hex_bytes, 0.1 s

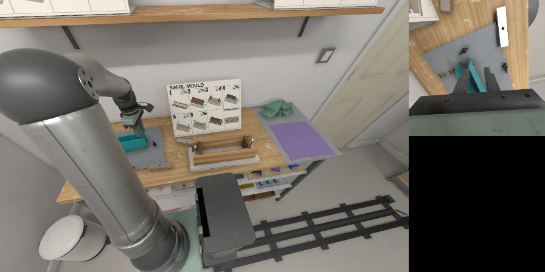R -301 495 474, 0 100 0, -2 0 -100, 30. Base. Head -100 48. Camera 1526, 0 74 67, 100 0 0

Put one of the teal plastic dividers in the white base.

6EA7E280A7FF7FB71DB98800800800800800
